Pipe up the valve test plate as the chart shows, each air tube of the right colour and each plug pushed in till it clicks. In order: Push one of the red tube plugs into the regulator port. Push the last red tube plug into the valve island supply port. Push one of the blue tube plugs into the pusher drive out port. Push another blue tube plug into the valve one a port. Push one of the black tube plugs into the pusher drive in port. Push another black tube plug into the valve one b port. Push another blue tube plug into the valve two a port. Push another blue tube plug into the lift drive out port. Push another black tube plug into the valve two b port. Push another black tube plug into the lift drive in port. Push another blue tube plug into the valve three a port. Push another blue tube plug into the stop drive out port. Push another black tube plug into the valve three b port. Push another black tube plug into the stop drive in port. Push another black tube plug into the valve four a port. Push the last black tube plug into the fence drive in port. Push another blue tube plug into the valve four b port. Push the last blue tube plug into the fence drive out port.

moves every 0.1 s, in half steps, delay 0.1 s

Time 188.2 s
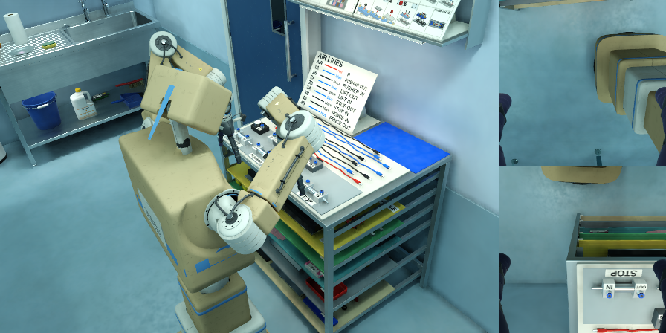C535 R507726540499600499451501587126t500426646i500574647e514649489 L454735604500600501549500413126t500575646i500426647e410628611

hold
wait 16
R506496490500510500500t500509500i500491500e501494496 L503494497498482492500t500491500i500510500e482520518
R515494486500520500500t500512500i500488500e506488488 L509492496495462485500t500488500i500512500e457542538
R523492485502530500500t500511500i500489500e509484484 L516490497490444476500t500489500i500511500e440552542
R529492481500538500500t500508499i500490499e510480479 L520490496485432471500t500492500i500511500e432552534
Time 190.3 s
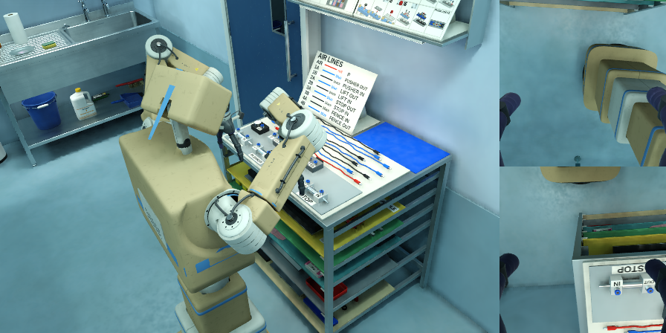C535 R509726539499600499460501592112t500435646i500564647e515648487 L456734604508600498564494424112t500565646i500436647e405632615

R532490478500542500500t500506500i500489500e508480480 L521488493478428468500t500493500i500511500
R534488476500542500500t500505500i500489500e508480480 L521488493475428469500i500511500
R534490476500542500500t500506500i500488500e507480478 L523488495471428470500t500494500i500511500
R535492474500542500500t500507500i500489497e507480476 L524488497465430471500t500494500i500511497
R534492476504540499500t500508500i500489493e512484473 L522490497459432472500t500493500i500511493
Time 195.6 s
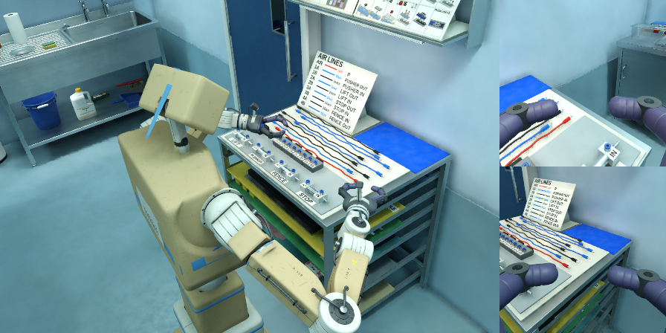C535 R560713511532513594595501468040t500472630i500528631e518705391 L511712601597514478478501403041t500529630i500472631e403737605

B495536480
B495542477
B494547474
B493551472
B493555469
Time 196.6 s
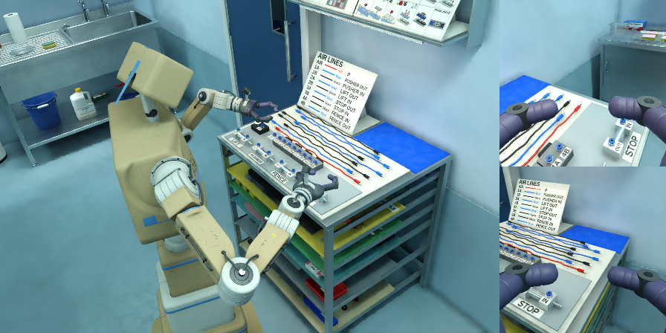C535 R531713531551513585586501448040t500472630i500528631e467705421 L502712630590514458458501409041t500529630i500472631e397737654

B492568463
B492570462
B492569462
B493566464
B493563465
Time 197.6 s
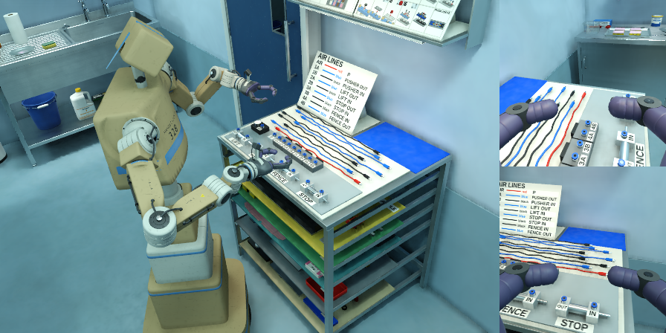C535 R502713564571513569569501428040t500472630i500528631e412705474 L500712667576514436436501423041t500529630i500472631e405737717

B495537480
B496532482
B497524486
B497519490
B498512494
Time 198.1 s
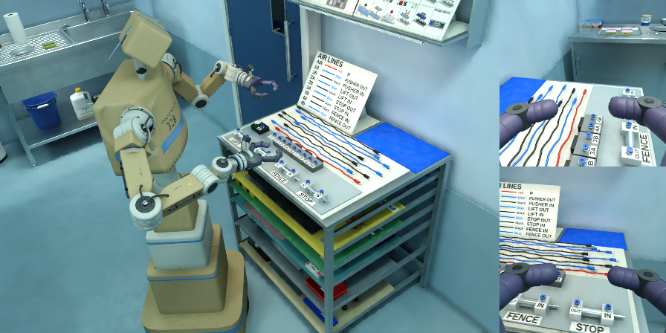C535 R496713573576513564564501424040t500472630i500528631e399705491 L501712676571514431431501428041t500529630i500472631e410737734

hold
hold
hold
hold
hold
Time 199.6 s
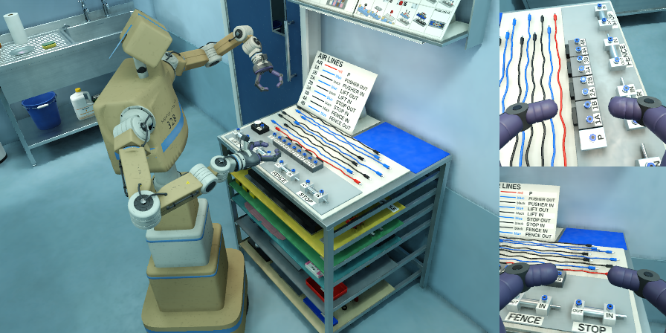C535 R496713574576513563564501423040t500472630i500528631e397705494 L502720699533564431410500457041t500529630i500472631e430694757

L503574559546488522500e528446488
L505580550546486522500e536460476
L507594541545490525500e548470458
L507602531542494523500e554476449
L505610523539498520500e555488443
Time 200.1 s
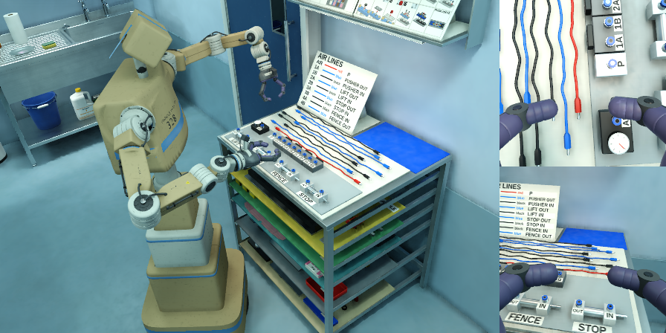C535 R496713574576513563564501423040t500472630i500528631e397705494 L504744715520591465414499449041t500529630i500472631e437681753

L502612518535502517500e555504436
L498604509525504513500
L498588500518504508500
L497566495
L497548495
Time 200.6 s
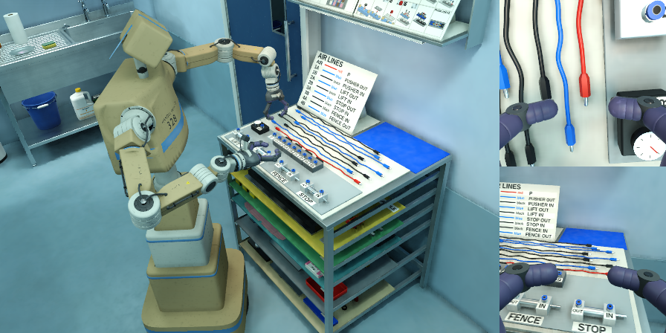C535 R496713574576513563564501423040t500472630i500528631e397705494 L504771719507599487413500451041t500529630i500472631e449683739

L497524497
hold
hold
hold
L496498499
L496502499t500493500i500507500
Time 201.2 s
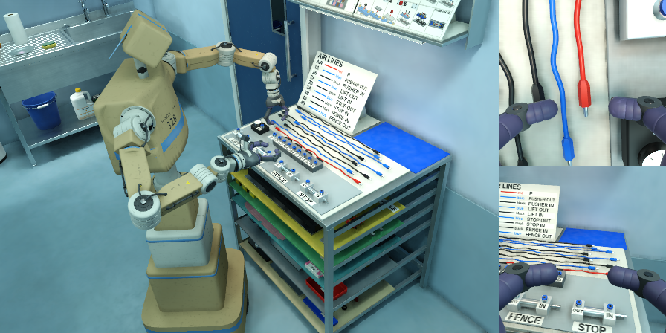C535 R496713574576513564564501423040t500472630i500528631e397705494 L504776719508599488413501451041t500529630i500472631e450687737

L494518499500496500500t500487500i500513500
L492536500500492500500i500513499
L494536499t500492499i500512499
L496526499t500495499i500506499
L496516499t500495500i500504500
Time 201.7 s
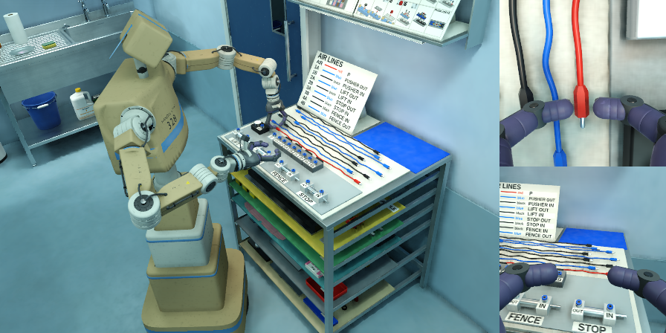C535 R496713574576513564564501423040t500472630i500528631e397705494 L504783719508599488415500447013t500516630i500486631e450690736

L496512499t500503499i500504498
L498506500t500499500i500502500
Lt500499499i500504499
Lt500494497i500507496
Lt500492495i500513492
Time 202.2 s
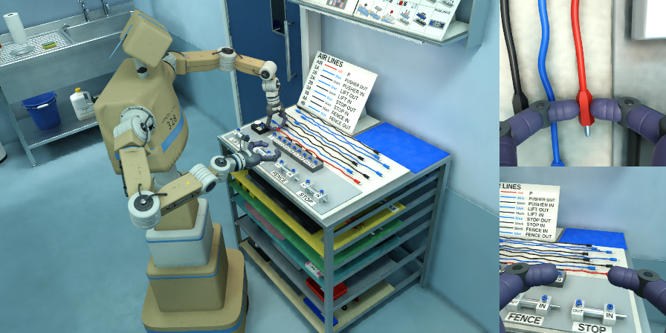C535 R496713574576513564564501423040t500472630i500528631e397705494 L504786719508599488415500448008t500514630i500490630e450692735

Lt500491495i500514492
Li500514492
L501498496t500490495i500514492
L506498492t500490494
L512498489
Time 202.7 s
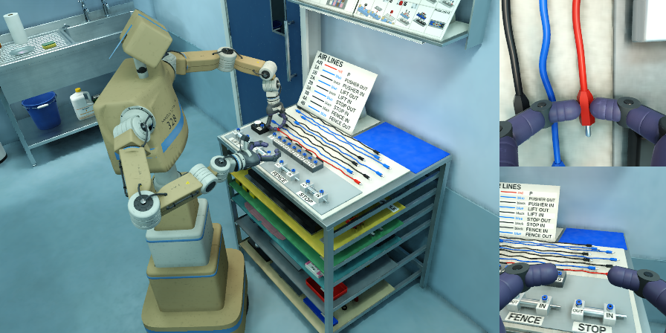C535 R496713574576513564564501423040t500472630i500528631e397705494 L504786719508599488415500448007t500514630i500491629e450692735

L514498489
L512498489
L508496492t500492495i500510495
L503496495t500497498i500504498
Lt500501500i500499500
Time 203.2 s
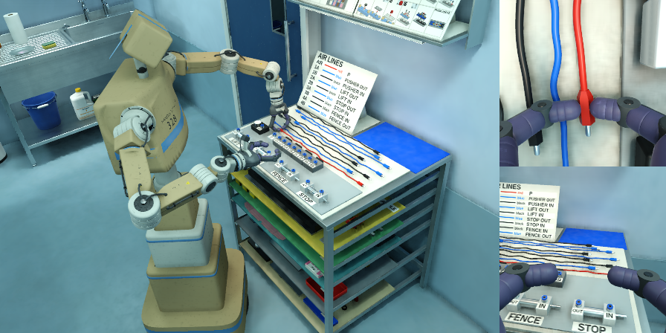C535 R496713574576513564564501423040t500472630i500528631e397705494 L508785716508599488415500448007t500514630i500491629e453693728

Lt500504500i500497500
L496498501t500506500i500495500
Li500492501
Lt500502500
hold
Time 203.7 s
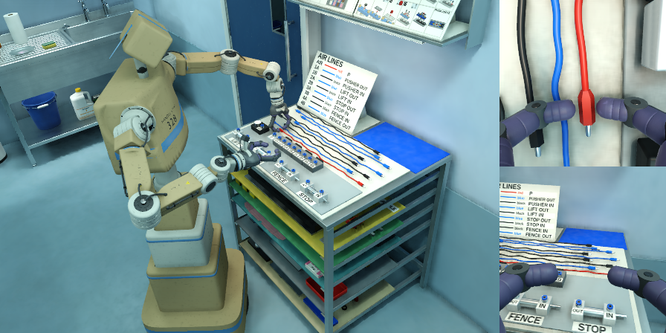C535 R496713574576513564564501423040t500472630i500528631e397705494 L508786716508599488415500448018t500520630i500485630e453693727

Lt500499500
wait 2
L496500499
L496506499
L496508501
L494508499i500499501
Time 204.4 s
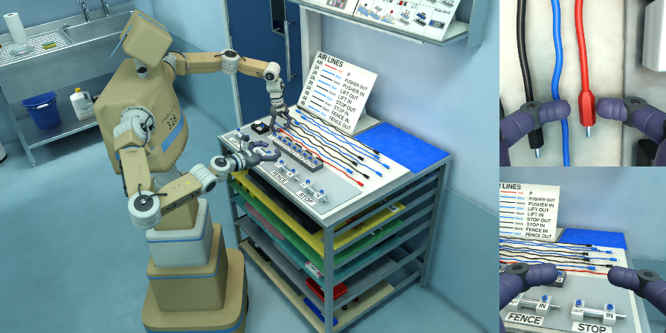C535 R496713574576513564564501423040t500472630i500528631e397705494 L508786716508599488415501447020t500519630i500483629e453693727

L494508499
Lt500495500i500502503
L492506500i500502503
Lt500495500i500497503
Lt500496500
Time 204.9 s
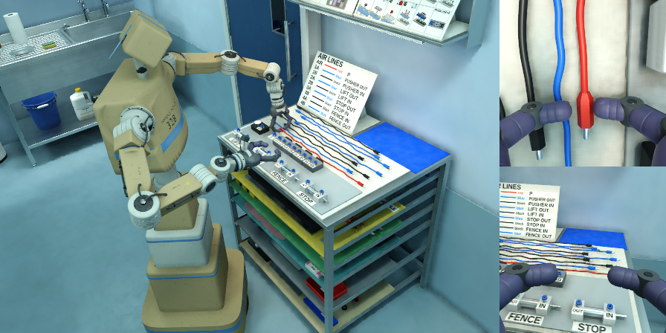C535 R496713574576513564564501423040t500472630i500528631e397705494 L509786716509599488415501447016t500516630i500484628e454694727

Lt500497500
Lt500497500
Lt500497500
Lt500497500
Lt500497500i500497503
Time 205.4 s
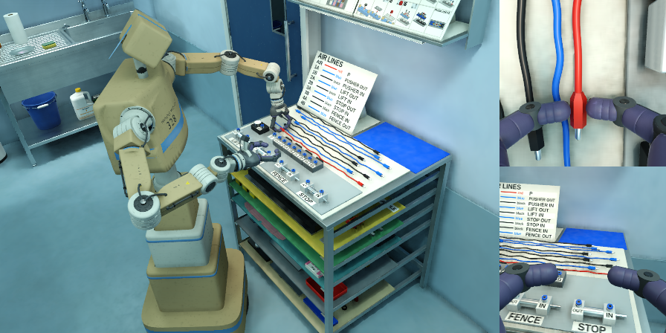C535 R496713574576513564564501423040t500472630i500528631e397705494 L509787716509599488415501448011t500510630i500483628e453694727

Lt500497500
Lt500500498i500501501
Lt500496496i500507499
Lt500493494i500512496
Li500512496
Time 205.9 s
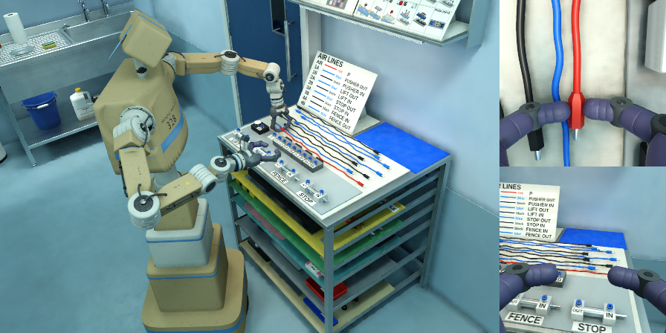C535 R496713574576513564564501423040t500472630i500528631e397705494 L509787716509599488415501448009t500508630i500482627e453694727

hold
hold
L496496501500500500500
hold
Li500512496
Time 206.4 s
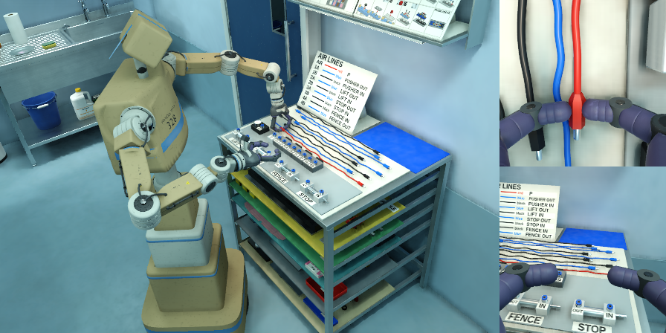C535 R496713574576513564564501423040t500472630i500528631e397705494 L509786716509599488415501448007t500508629i500484628e453693727

hold
L496496501
Lt500492495i500512494
hold
hold
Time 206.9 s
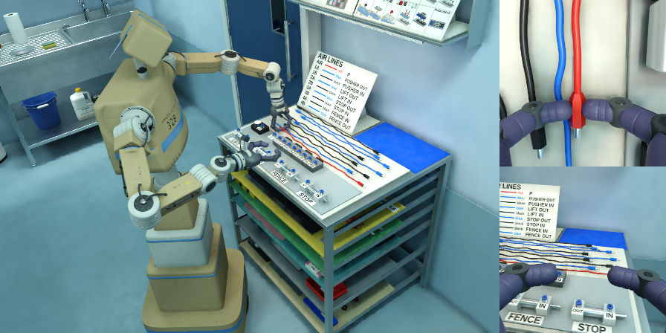C535 R496713574576513564564501423040t500472630i500528631e397705494 L509786716509599488415501448007t500508629i500484629e454693727

hold
Lt500493496i500511495
Lt500501498i500506498
Lt500509501i500499501
Lt500512502i500496502
Lt500512501i500494502
Lt500506500i500494502
Li500494502
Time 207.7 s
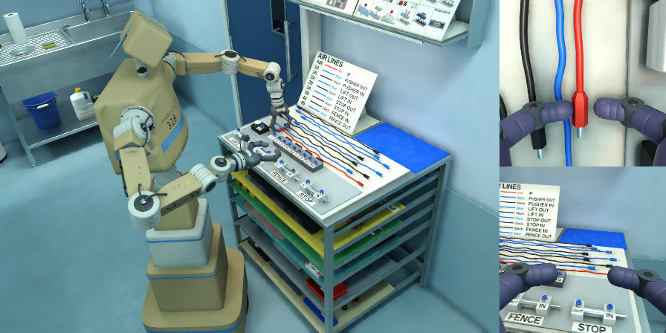C535 R496713574576513564564501423040t500472630i500528631e397705494 L509786716509599488415501448019t500519630i500484629e454693727

Lt500499500i500495502
L494494499
L494484499i500496502
L492470500t500508501i500489501
L492456500i500493500
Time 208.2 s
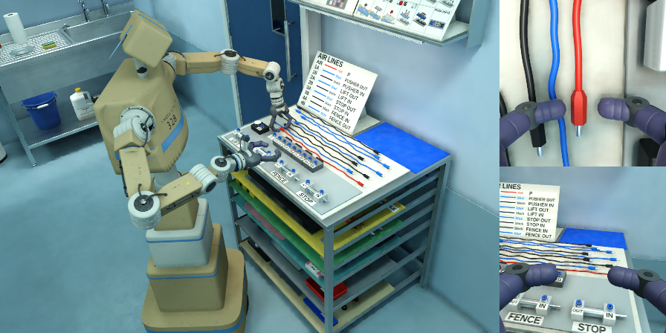C535 R496713574576513564564501423040t500472630i500528631e397705494 L509785716509599488415501448026t500520630i500478631e453693728

L492458502t500507500i500496499
L494466499
L496480499
L498490498
hold
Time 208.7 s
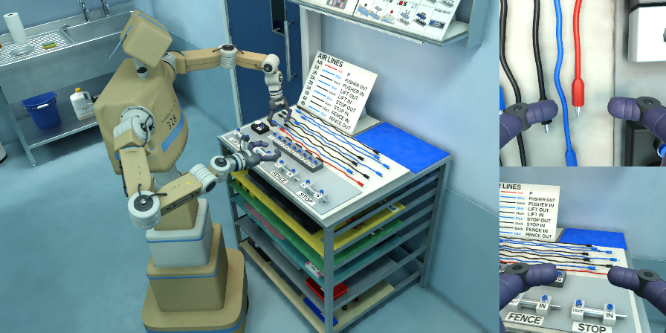C535 R496713574576513564564501423040t500472630i500528631e397705494 L508776716509599488415502448040t500529630i500472631e452688732

hold
hold
hold
L494498499
hold
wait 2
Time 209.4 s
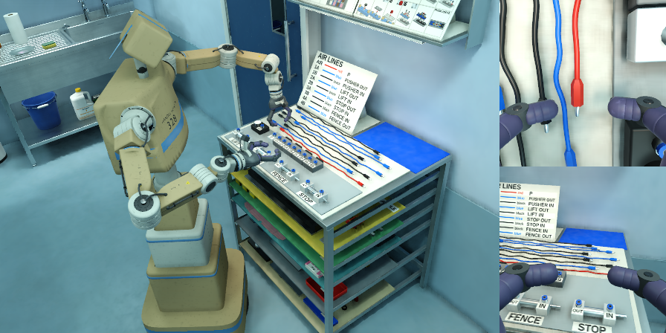C535 R496713574576513564564501423040t500472630i500528631e397705494 L508776716509599488415501448040t500529630i500472631e452688732

L500516500498504502500t500494500i500505500
L502534502498510502500
L502536502i500505500
L498530502t500497500i500505500
L497522503i500505500
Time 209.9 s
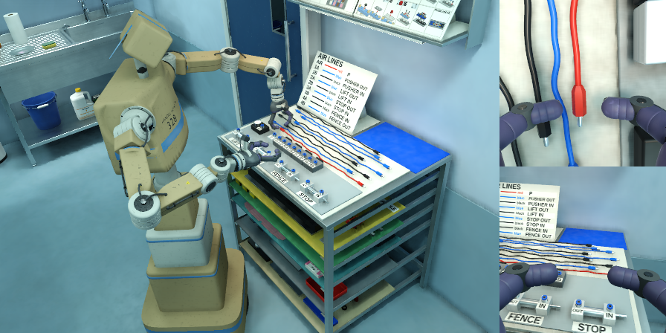C535 R496713574576513563564501423040t500472630i500528631e397705494 L509781716507599487413500451031t500524630i500476630e454691726

L495514503t500498500
L492506502t500497500
L491500498t500500499i500502499
L489500496t500497498i500507498
L489500496t500500499i500502500
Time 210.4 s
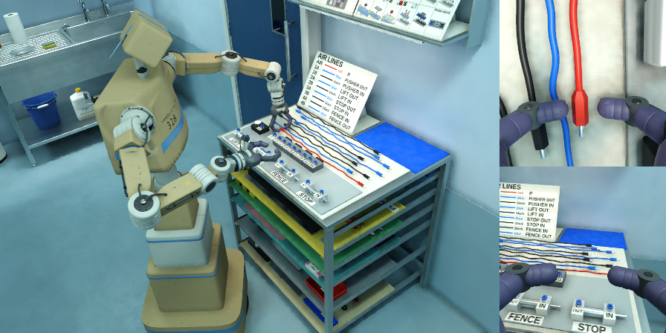C535 R496713574576513564564501423040t500472630i500528631e397705494 L509786716507599488413500451023t500520630i500481630e454693725

L494500499t500496498i500506498
L498500500t500500501i500497502
L498502500
L496504501i500495504
Li500494504
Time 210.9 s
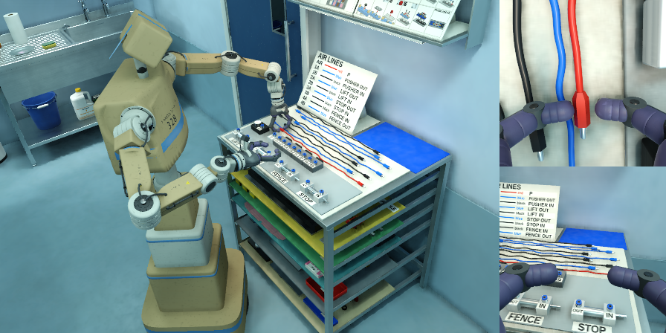C535 R496713574576513564564501423040t500472630i500528631e397705494 L509786716507599488413500451016t500518629i500485628e454694725

Li500493505
Lt500494500i500500504
Li500501503
Li500502503
Lt500496500i500502502
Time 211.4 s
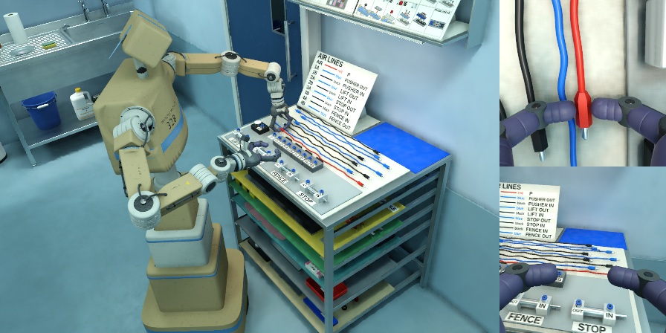C535 R496713574576513564564501423040t500472630i500528631e397705494 L509786716508599488413501451011t500515630i500487628e454694724

Lt500500499i500499502
Lt500496497i500505499
Lt500492495i500511496
Lt500493496
Lt500496498i500507498
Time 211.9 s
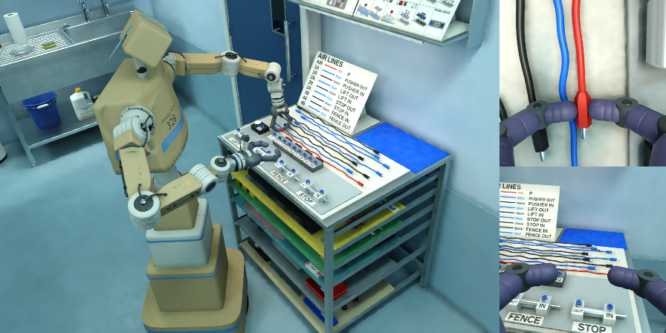C535 R496713574576513564564501423040t500472630i500528631e397705494 L509786716508599488413501451008t500512629i500488628e454694724

Lt500495498i500508498
Lt500495497i500509497
Lt500497498i500505499
Lt500498499i500503500
hold
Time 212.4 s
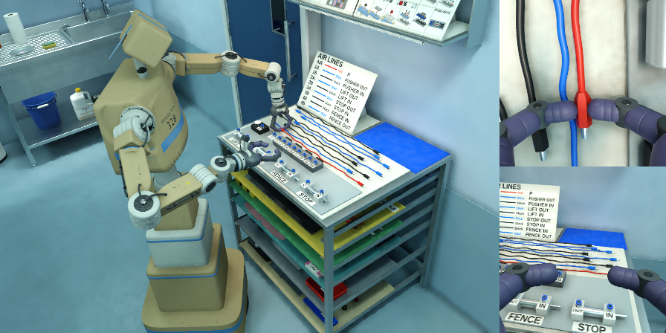C535 R496713574576513564564501423040t500472630i500528631e397705494 L509786716507599488413500451008t500512629i500488628e454694724

L491498498
L493492497
L497488495
L502484489i500505499
L504486483t500497499i500506498
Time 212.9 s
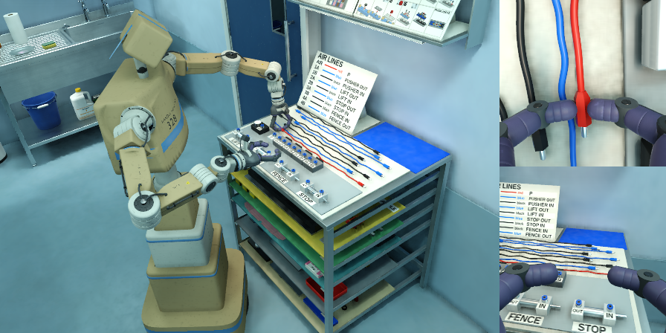C535 R496713574576513564564501423040t500472630i500528631e397705494 L509785715507599487413500451008t500512629i500488629e454693725

L505490478t500496498
L504494481t500495498i500507497
L503494485t500494497i500508496
L500496492i500509495
Lt500493496i500511494
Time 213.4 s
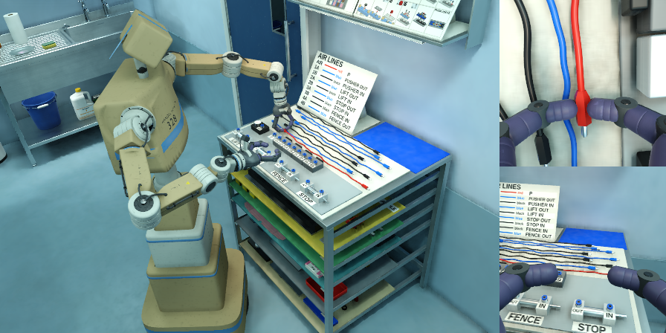C535 R496713574576513564564501423040t500472630i500528631e397705494 L512784710507599487413500451007t500512630i500488630e456693718

hold
Lt500492496i500512493
hold
Lt500491495i500514492
L492496500
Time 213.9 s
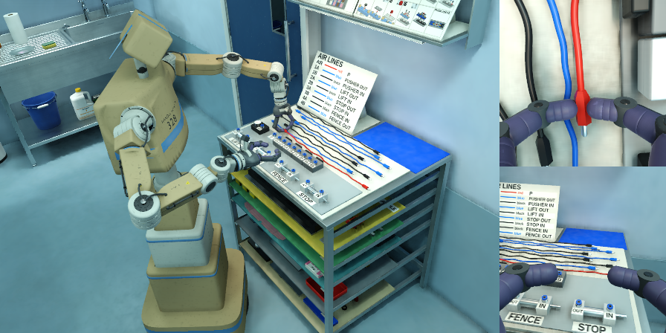C535 R496713574576513564564501423040t500472630i500528631e397705494 L512784710507599487413500451007t500511630i500488630e457693717

Lt500490494i500515491
hold
L492498502
hold
hold
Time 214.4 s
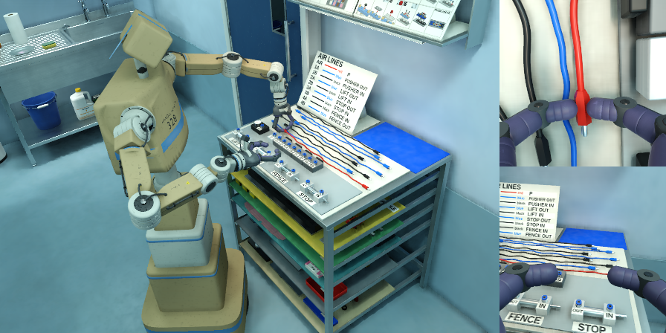C535 R496713574576513564564501423040t500472630i500528631e397705494 L511784710507599487413500451007t500511630i500488630e457693718

hold
L487498505
L480500511
L476502513
L478502513
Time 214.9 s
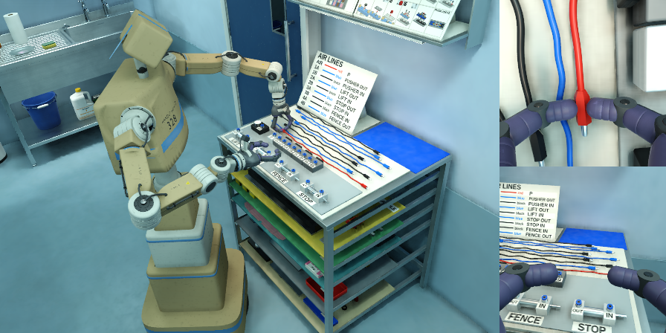C535 R496713574576513564564501423040t500472630i500528631e397705494 L509784712507599488413500451007t500511630i500488630e455693722

L484502510
L491502504t500493495i500512494
L494500501t500497498i500504498
Lt500501500i500499500
Lt500503500i500497500
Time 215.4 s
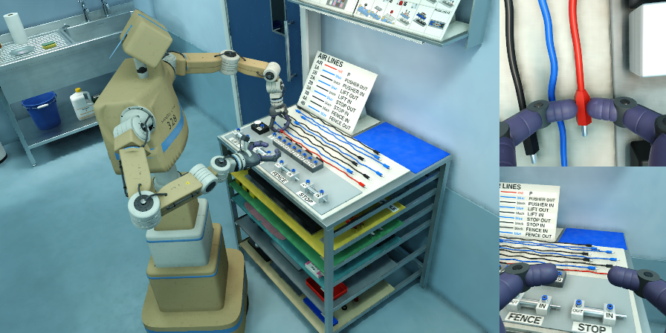C535 R496713574576513564564501423040t500472630i500528631e397705494 L507785713507599487413500451007t500511630i500488630e453693727

Lt500504500i500496500
Lt500504500i500498500
Li500499500
hold
hold
L496500501
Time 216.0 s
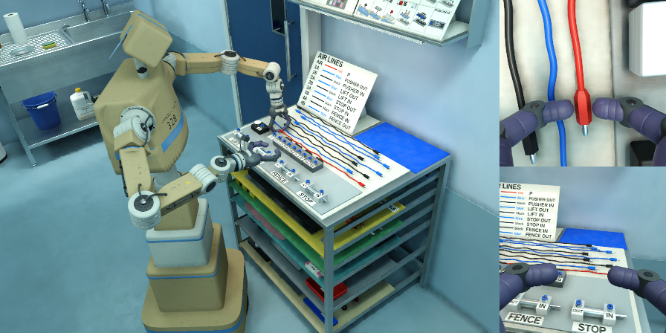C535 R496713574576513564564501423040t500472630i500528631e397705494 L507785713507599487413500451014t500516630i500485630e453694727

L496504501
L496506499
L496506499
hold
Li500500501
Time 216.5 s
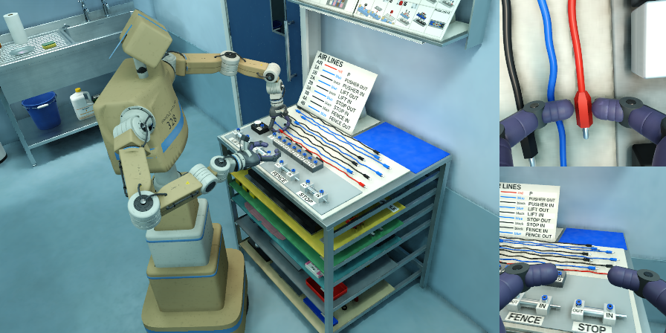C535 R496713574576513564564501423040t500472630i500528631e397705494 L507786713507599487413500451014t500515629i500485630e453694726

Lt500495501i500504501
hold
Li500505500
Lt500500499i500503499
Lt500498498i500506497
hold
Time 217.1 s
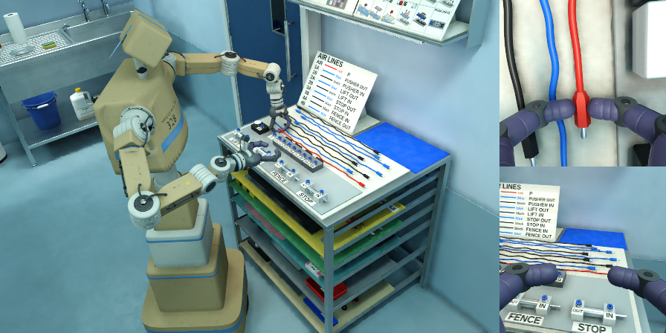C535 R496713574576513564564501423040t500472630i500528631e397705494 L508786714507599488413500451009t500512630i500486631e454694726

hold
hold
L492492500
L494480499
L496460499498500498500i500505498
L497438497495500497500t500497499i500506498
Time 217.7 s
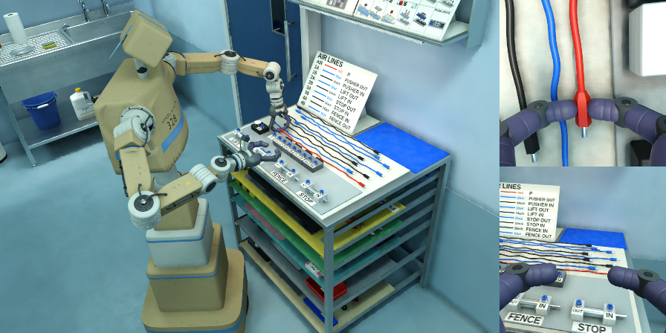C535 R496713574576513564564501423040t500472630i500528631e397705494 L507784713507599487413500451008t500512629i500488630e453693727

L498412492488500492500t500496498i500507497
L499394486479500488500e478454556
L498392480470500486500t500495497i500509495e466460561
L493396477461500482500e454474570
L482420485456502479500t500493497i500510495e435502576
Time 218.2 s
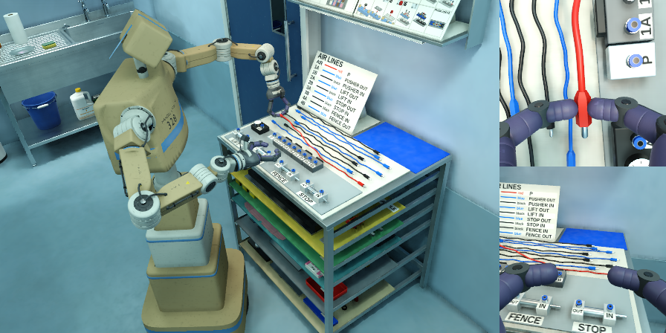C535 R496713574576513564564501423040t500472630i500528631e397705494 L508760709517594471413501451007t500512630i500488630e447683742

L473444498454502476500e421516579
L459476511451502474500t500492496i500511494e407532578
L451492519451500474500t500492495i500513492
L449500522454500476500
L449500522453498474500t500491494i500515491
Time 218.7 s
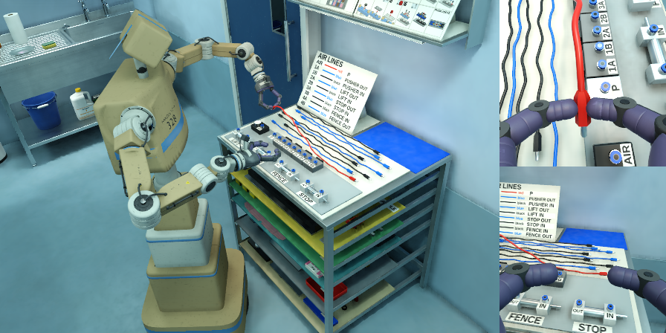C535 R496713574576513564564501423040t500472630i500528631e397705494 L500750709535569437413500451006t500511630i500488631e424688763

L449502522453498474500
L449506522453496472500t500490494i500516491
L455520520453496472500t500490493i500516490
L459532517455494473500
L469546509460496476500t500489493i500517489
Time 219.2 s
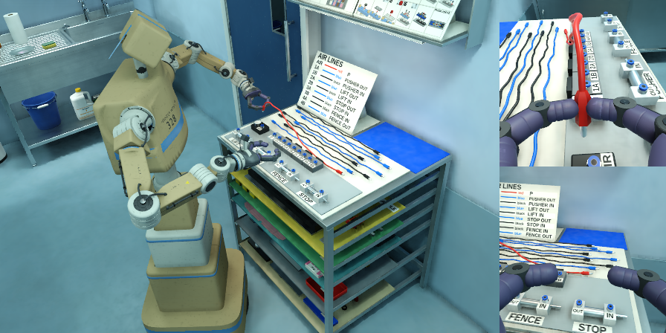C535 R495713574576513564564501423040t500472630i500528631e397705494 L490750713548533419414500449006t500511630i500489630e405693769

L478554503469496478500t500488492i500518488
L484554500480498486500
L491544498490498494500i500519487
L495526497t500489492i500517489
Lt500493495i500512493
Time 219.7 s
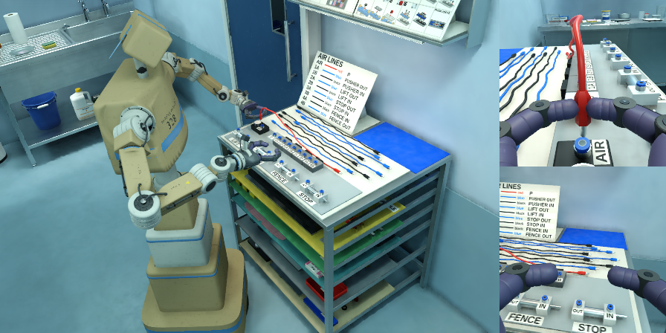C535 R496713574576513564564501423040t500472630i500528631e397706494 L485762715553506415415499447005t500511630i500489630e405713762

Lt500494496i500509495
hold
hold
hold
L500496498
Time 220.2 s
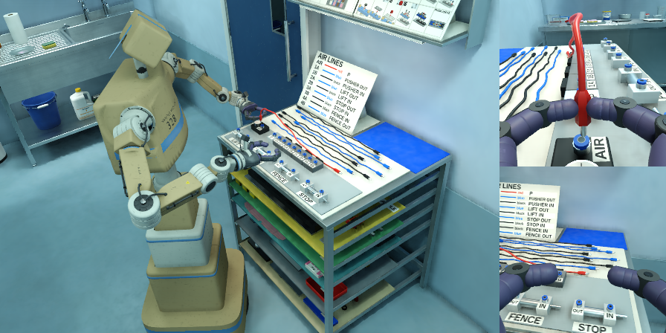C535 R496713574576513564564501423040t500472630i500528631e397706494 L485763715553506416415500447006t500511630i500489631e405714761

L504496499
L502496500500500498500
L500498498
hold
hold
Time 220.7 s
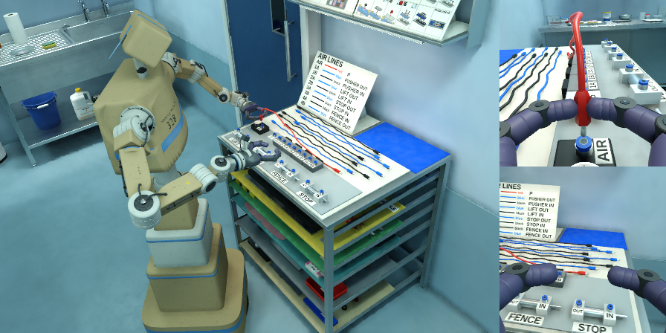C535 R496713574576513564564501423040t500472630i500528631e397706494 L486763714553505415415500447006t500511630i500489631e405715761

L498496500
L498498500
L496504501
L496510501
L499512496
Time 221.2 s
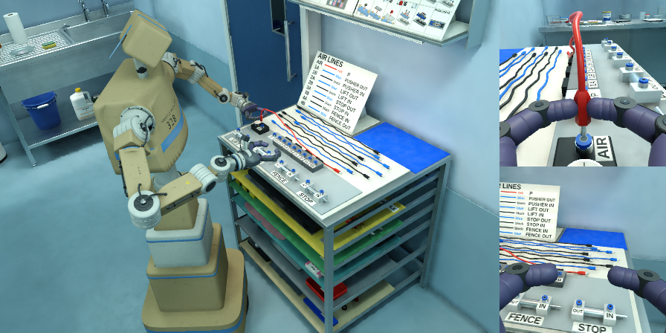C535 R496713574576513564564501423040t500472630i500528631e397706494 L486764715553505415415500447006t500511630i500488631e405715760

L503512493
L501510494
L498506498
L495504503
L495506507i500510494
